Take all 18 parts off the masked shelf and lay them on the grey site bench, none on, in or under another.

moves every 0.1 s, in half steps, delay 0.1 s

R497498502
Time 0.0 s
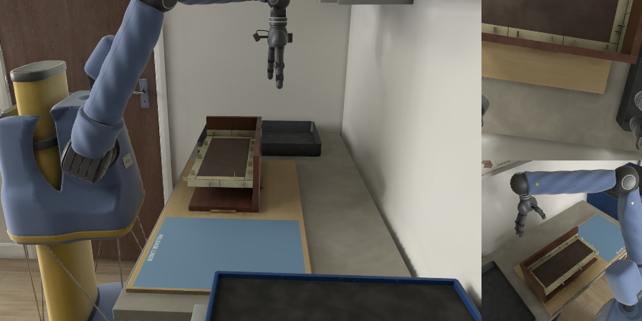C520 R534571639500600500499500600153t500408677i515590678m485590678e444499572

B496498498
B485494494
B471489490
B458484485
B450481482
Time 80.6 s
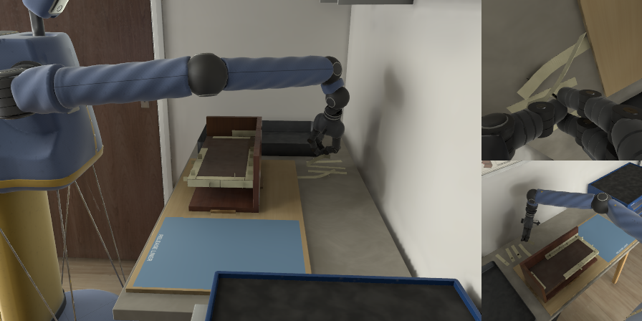C520 R577640636494586550420466550000t500494675i515504676m485505677e475553553

R524564500
R519558503e501546575
R517546503499500498500e500538570
R511536505
R505522504
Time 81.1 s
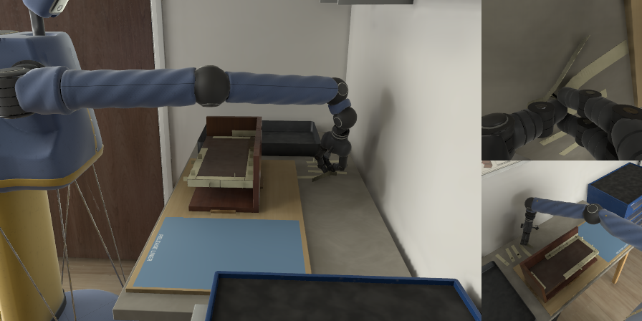C520 R584657636495586550422465551000t500494675i515504676m485505677e477565571

R501510502
hold
hold
hold
hold
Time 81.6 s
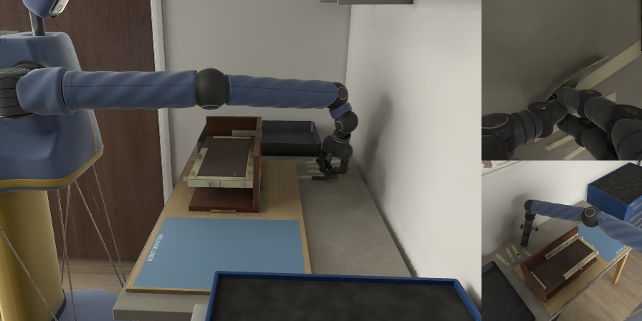C520 R585659636495586550422466552000t500495675i515504676m485505677e477566573

hold
Ri500496498
R491500501
R488498501
R490498500
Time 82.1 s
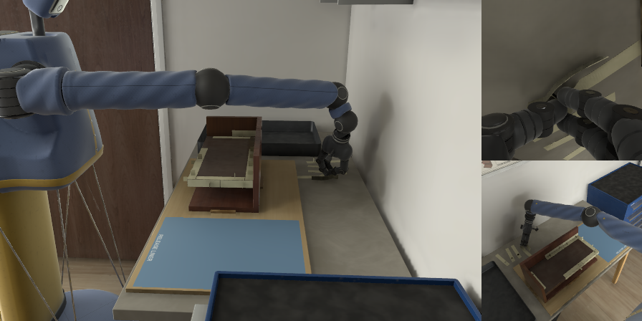C520 R585659636495586550422466552000t500494675i515504676m485505677e477566571

hold
hold
hold
Rt500502499i500498499m500498499
Rt500501500i500499500m500499500
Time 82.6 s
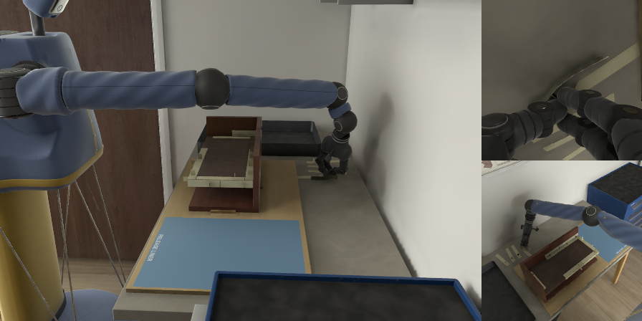C520 R585659636495586550422466552000t500494675i515504676m485505677e477566571

Rt500498500i500502500m500502500
Rt500497500i500503500m500503500
Rt500496500i500504500m500505500
Rt500491500i500509500m500509500
Rt500488501i500512501m500510501
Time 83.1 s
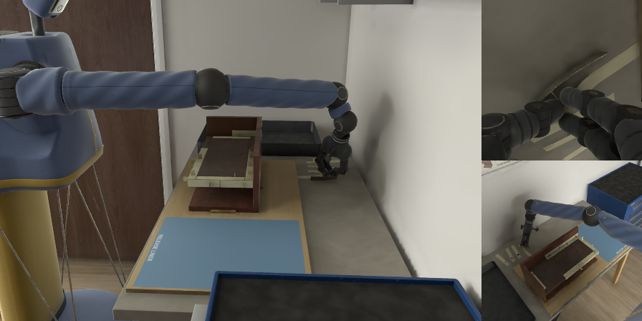C520 R585659636495586550422466552000t500491675i515508677m485508677e477566571

Rt500491501i500509501
Rm500505501
Rt500499501
hold
hold
R493494500
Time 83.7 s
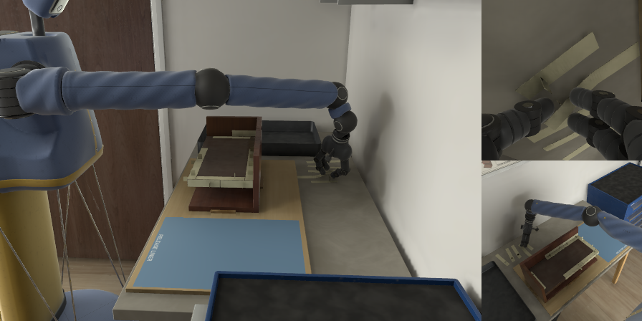C520 R585659636495586550422466552015t500480677i515518678m485518677e477566571

R494490499
R493480497
R492472496500498500500
R489458491501496494500
R483444490500492490500
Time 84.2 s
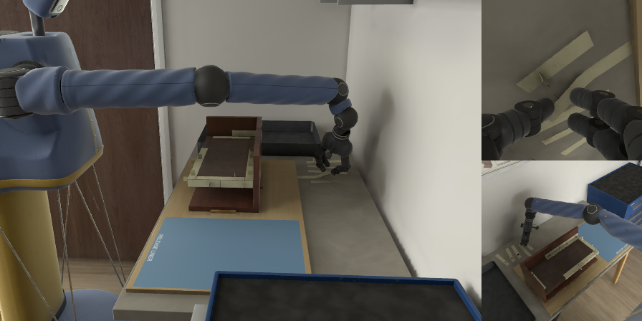C520 R584654635495586550421466551015t500480677i515518678m485518677e477564570

R476430483501484484500
R466418487502476479500
R458410488502472472500
R445408492502468467500
R433412495500466466500
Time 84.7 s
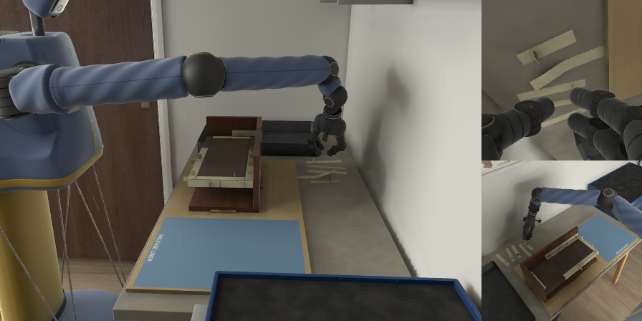C520 R577634631503586551408483534015t500480677i515518678m485518677e474551542

R427416500499464464500
R419424506499464464500e461454405
R414430509498464465500
R408438511496464466500
R404444516495464465500
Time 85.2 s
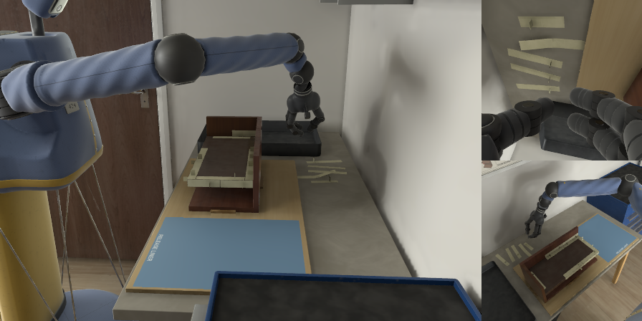C520 R554613632517584552402520500015t500480677i515518678m485518677e461535510

R402452520494466463500
R401460523493466466500e466470451
R397466528492466464500e467468460
R397472530490466465500e473472468
R395482534490466465500e477474477
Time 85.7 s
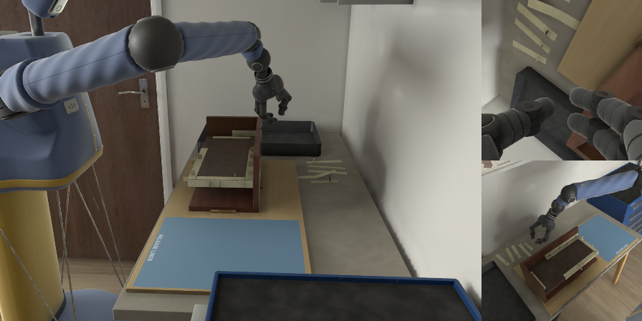C520 R528603638529580553420550468015t500480677i515518678m485518677e452525497

R398490539489468464500e485478489
R402502544488470465500e494484502
R406512551486470466500e504488517
R416528558486470466500e515496529
R430540564487472468500e525502543
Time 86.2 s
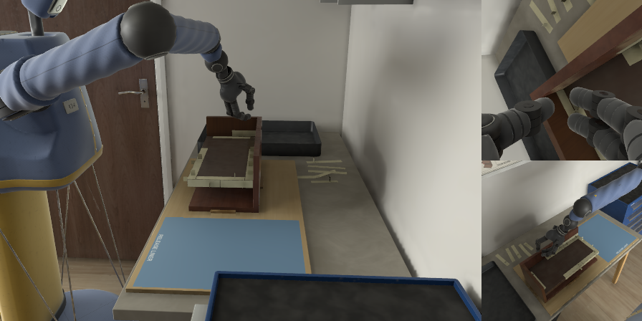C520 R505604649539575553449566444015t500480677i515518678m485518677e450520498

R450552562489478474500e532512553
R470558558492484481500
R484558550495490489500
R499548537
R504532527499500498500
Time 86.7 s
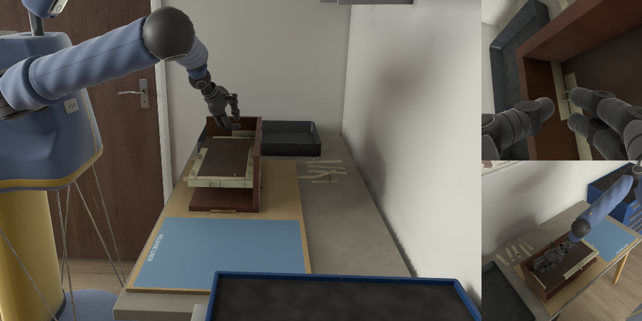C520 R496619664544572554472568432015t500480677i515518678m485518677e460525514

R503518518
R500508510
R499502506
hold
hold
hold
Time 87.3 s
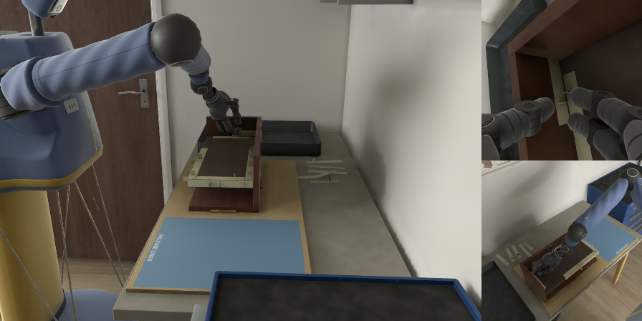C520 R497622666545572553472568432015t500480677i515518678m485518677e462527517

hold
hold
R501498502
R502498503
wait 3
R500504503t500505500i500496501m500496501
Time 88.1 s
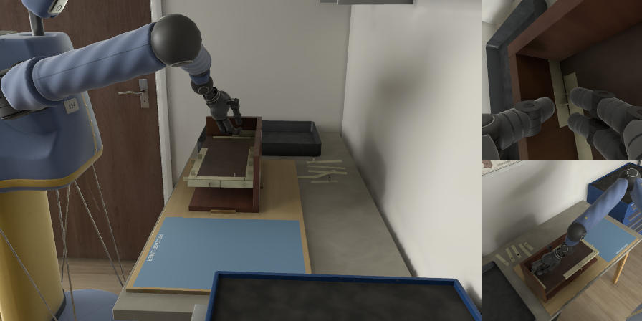C520 R498622667545572553472568432015t500480677i515518678m485518677e462527517

R503510505
R509520509i500495500
R511526512t500503499i500497499m500498499e509522506
R509526513t500501500m500498500e509520506
R506518513
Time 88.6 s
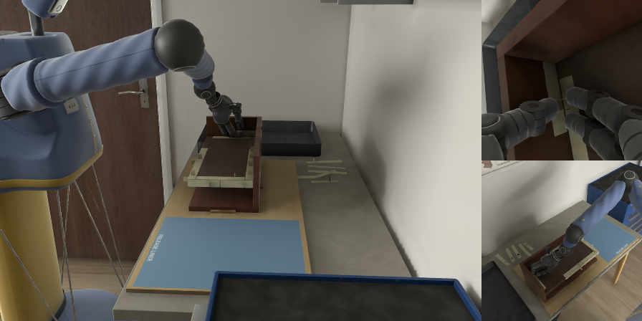C520 R500627668544572553472568432006t500486676i515513678m485514678e463530519

R504510509
R503506508
hold
Rm500501500
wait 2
R498500504t500505500i500496501m500501500
R499502506m500500501
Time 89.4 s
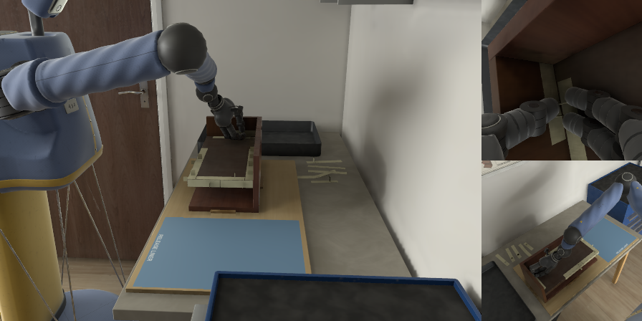C520 R501630670544572553472568432004t500486677i515513678m485512678e465532521

R499502508502500499500t500505500i500496500m500501500
R499502508t500501499i500499499m500499500
R499504508t500503498i500498498m500497499
R500504510m500497499
Rt500504499i500497499m500496499
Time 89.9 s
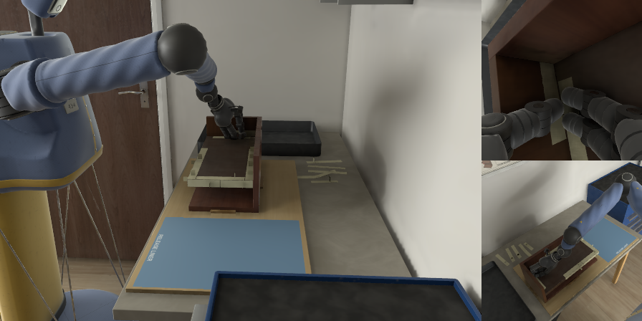C520 R501630670544572553472568432000t500492675i515508677m485511677e465533521

Rt500503499m500496499
Rt500503499i500497500
R500502507t500504498i500497499m500495498
Ri500496499
Rt500505498i500496498m500494498
Rt500506498
Rt500507497i500495498m500493498
Rm500492497
Rt500508497i500494498m500491497
Rt500508496i500493497
Rt500509495m500490496
Rt500510495i500492497m500489496
hold
Rt500511494i500491496m500488495
hold
Rt500513493i500490495m500487494
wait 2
R501500504
R502498503
R503498500
R504496499
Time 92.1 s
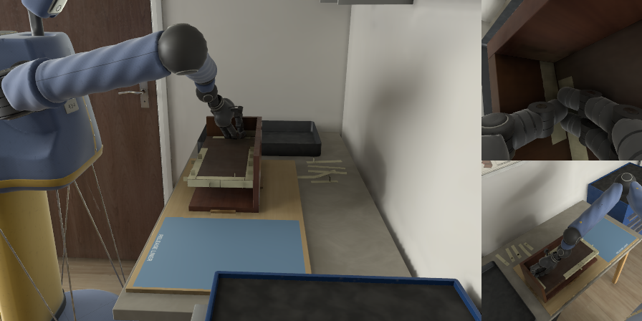C520 R501630670544572553472568432000t500495675i515505676m485510678e465533521

R505496497
R504496495
R502496496
R499496496
R497496495
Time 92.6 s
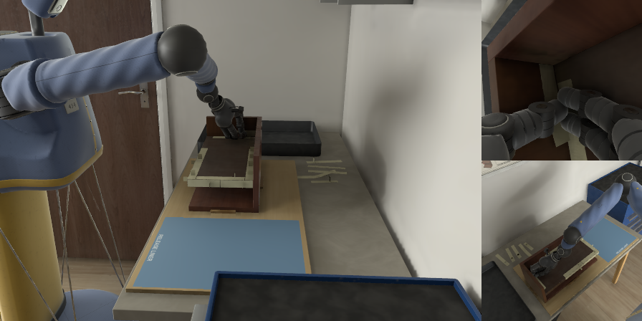C520 R502630670544572554472568433000t500495674i515505676m485510678e465533520

R492496496
R491496497
R491496501t500508497i500494498m500491496
R491496504t500509496i500493497m500490496
R491496504t500511495i500492496m500488495
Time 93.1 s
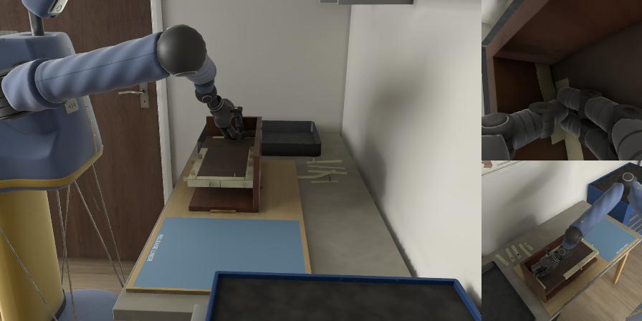C520 R501630668545571554472568433000t500495674i515505677m485509678e464533519

R490496502t500512494i500490495m500487494
R491496501
R492494503
R495494503t500512494
R496494505i500488495
